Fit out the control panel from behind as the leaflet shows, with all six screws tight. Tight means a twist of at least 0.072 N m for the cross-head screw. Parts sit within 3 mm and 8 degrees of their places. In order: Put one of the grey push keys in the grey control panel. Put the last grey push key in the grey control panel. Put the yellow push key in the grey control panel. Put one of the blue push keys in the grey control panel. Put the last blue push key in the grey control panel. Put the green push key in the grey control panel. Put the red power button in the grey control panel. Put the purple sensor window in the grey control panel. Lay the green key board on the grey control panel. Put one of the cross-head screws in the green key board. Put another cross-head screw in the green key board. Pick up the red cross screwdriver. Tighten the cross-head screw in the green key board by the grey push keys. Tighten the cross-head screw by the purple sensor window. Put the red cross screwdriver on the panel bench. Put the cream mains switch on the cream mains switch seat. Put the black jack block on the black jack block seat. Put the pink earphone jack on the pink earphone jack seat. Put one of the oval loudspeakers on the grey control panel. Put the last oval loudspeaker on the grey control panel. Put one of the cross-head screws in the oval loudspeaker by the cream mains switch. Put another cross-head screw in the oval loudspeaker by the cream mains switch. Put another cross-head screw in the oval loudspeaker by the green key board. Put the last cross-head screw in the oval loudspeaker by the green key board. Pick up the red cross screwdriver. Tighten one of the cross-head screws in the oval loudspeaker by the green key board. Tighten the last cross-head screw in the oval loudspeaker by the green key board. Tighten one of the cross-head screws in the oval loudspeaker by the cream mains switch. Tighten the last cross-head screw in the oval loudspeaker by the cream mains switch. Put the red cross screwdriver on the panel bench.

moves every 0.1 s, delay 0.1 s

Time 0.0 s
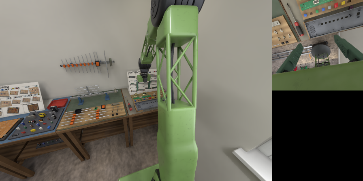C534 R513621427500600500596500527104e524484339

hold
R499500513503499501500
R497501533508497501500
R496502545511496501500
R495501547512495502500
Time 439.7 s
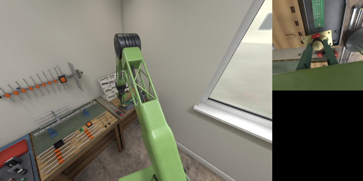C534 R459679438500600500582500443034e485519380

R508502493500508499500
R504504496500503500500
R502505497
R502504497
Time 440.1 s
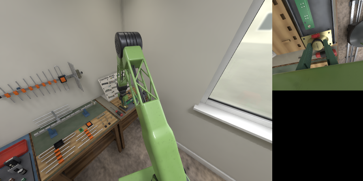C534 R462681435500600500575500434034e485519380

R502505498
R502505498
R501503498
hold
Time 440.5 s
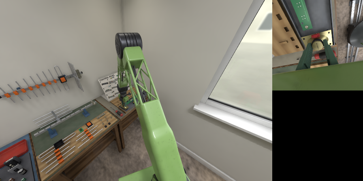C534 R463683434500600500575500434034e485520380

hold
hold
R501500500
R501501501
R500502501
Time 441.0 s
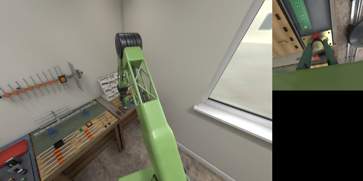C534 R463683434500600500575500434034e485520381

R500503500
R500502500
R500502500
R500502500
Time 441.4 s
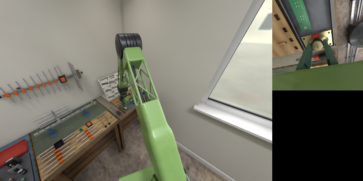C534 R463684434500600500575500434034e485520381

hold
R500501500
R500502500
hold
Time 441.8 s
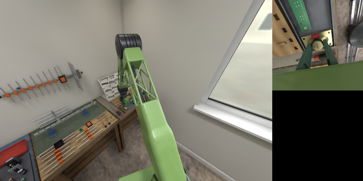C534 R463685434500600500575500434034e485521382

R500501500
R500501500
hold
R500501500
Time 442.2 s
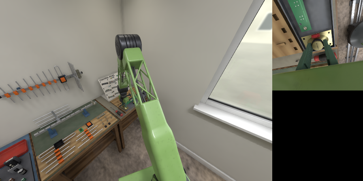C534 R463686434500600500575500434034e485521382

R500502500
R500500500
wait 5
R500500500500500500515
R500500500500500500511
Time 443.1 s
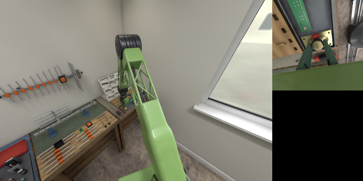C534 R463686435500600500575500434034e485521382

hold
hold
R500499500
R500495500
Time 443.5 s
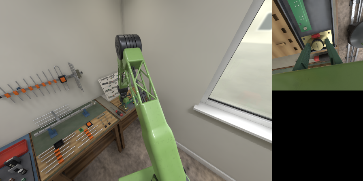C534 R463686435500600500575500434045e485521382

R500490500
R500487500
R500487501
R500491500
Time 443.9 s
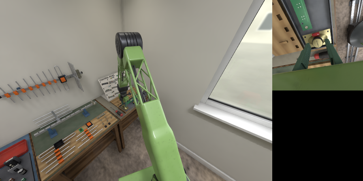C534 R463680435500600500575500434045e486518379

hold
hold
R497500509500507500500
R495498517500513500500
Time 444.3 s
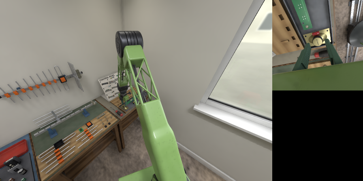C534 R463679436500600500572500431045e486518379

R495498519500515500500
R495498518500516500500
R495499518500516500500
R495499519500515500500
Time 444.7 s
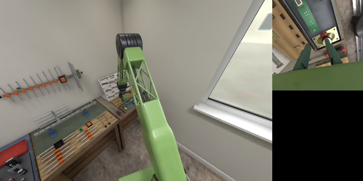C534 R461679444500600500554500416045e486521382

R496498519501515500500
R496498519501516500500
R495499519500516500500
R495501518500515500500
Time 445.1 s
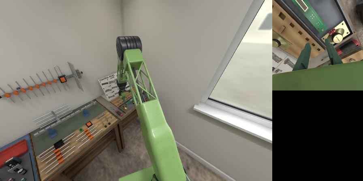C534 R459678453501600500532500405045e485524385

R495502518500515500500
R496501518500515500500
R496501518501515500500
R495501518501515500500
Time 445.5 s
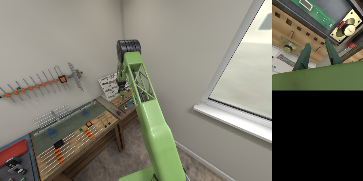C534 R457678461501600500509500400045e485529389

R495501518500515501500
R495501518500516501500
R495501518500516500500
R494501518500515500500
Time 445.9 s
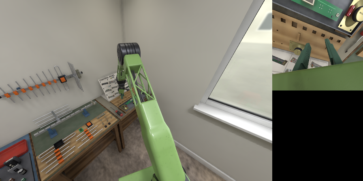C534 R455679469500600500484500401045e484534393

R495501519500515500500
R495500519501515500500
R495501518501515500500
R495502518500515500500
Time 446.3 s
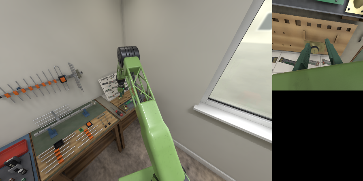C534 R452679477500600500462500408045e483539397

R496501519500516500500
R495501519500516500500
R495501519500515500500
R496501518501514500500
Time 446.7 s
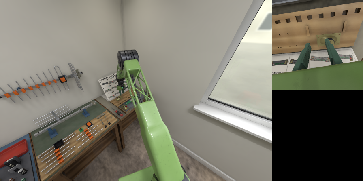C534 R450679486500600500441500420045e482545401

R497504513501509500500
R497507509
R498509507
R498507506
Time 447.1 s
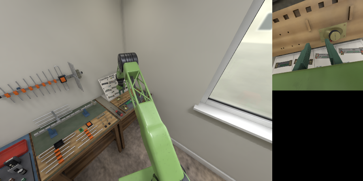C534 R449682490500600500434500425045e482549404

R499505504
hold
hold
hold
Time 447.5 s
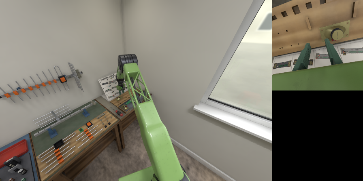C534 R449683491500600500434500425045e481551405

R496498494
R492495487
R489496482
R488499481
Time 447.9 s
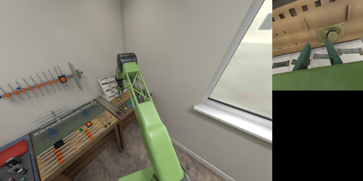C534 R446682487500600501435501424045e479548402

R488500479499500500500
R489500480
R491503486
R495504494
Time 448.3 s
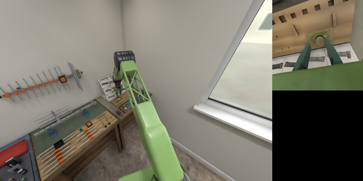C534 R441683479500600500435500424045e476544398

R499503498
hold
hold
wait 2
R500502501
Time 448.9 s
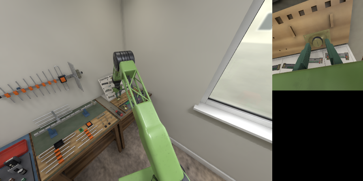C534 R441683478500600500435500424045e476545398

R500505501
R500506501
R499506500
R499506500
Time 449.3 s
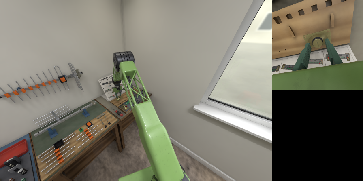C534 R441685478500600500435500424045e475546399

R500505500
R501504500
R500504500
R500504500
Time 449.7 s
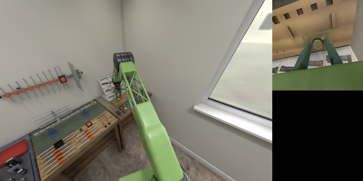C534 R441687478500600500435500424045e475547400

R500503500
hold
hold
hold
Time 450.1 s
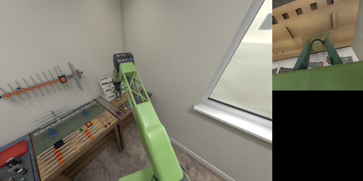C534 R441689478500600500435500424045e475548400

R500500500501500500460
R500500500501500500460
R500499500500500500460
R500500501500500500490
R500500500500500500490
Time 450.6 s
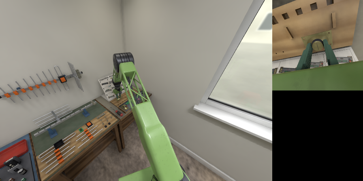C534 R441689478500600500434500424034e475548400

R500499500500500500490
hold
R500500500
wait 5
R500497500
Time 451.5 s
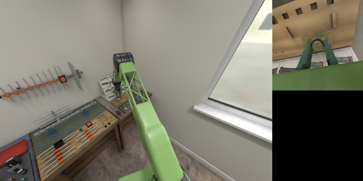C534 R441689478500600500434500424034e475548400

R500495500
R500494500
R501493501500499500500
R506486504500496500500
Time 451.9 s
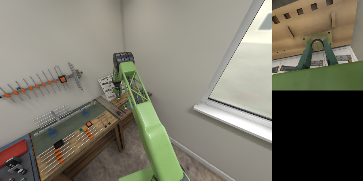C534 R441686479500600500435501424034e475546399

R511480508500492500500
R516485512500488500500
R519494514499485500500
R521499515499484500500
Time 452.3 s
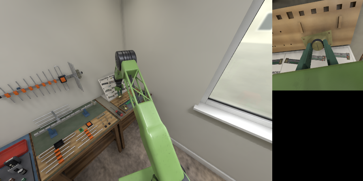C534 R447680483500600500449500414034e480544400

R521498516500484500500
R521498515501484500500
R522499514500484500500
R522499514500484500500
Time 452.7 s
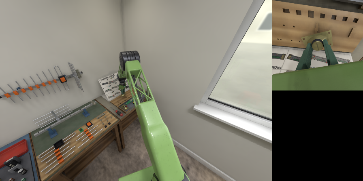C534 R457679490500600500472500404034e487546403

R521499515500484500500
R521498515500484500500
R521498515500484500500
R521498515500484500500
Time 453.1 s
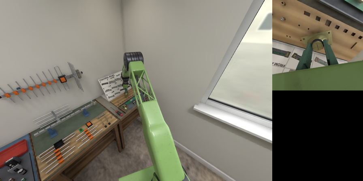C534 R466679497500600500497500400034e493548407

R522498516501484500500
R521499516501484500500
R521499515500484500500
R521499515500484500500
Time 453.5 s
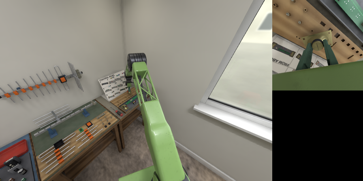C534 R476678504500600500522500402034e499551410

R521498515500484500500
R524499513500484500500
R527500510500484500500
R528500509500484500500
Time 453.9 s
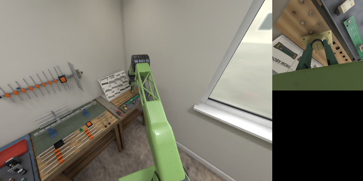C534 R487678509500600500546500411034e505553413

R529500509500484500500
R528501509500485500500
R528501509501485500500
R528501509501484500500
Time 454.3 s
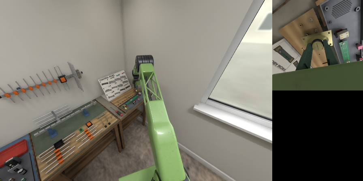C534 R500678513499600500566501425034e513555415

R529501506500485499500
R532502495500491499500
R534503483
R536502478
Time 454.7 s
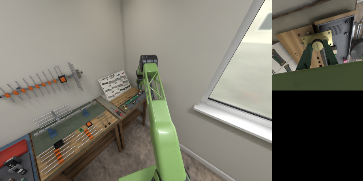C534 R512679512500600501576500435034e519554415

R533503480
R521505487
R508506494
R502506498
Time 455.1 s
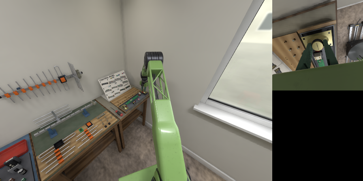C534 R523682505500600501576500435034e527548412

R503505498
hold
hold
hold
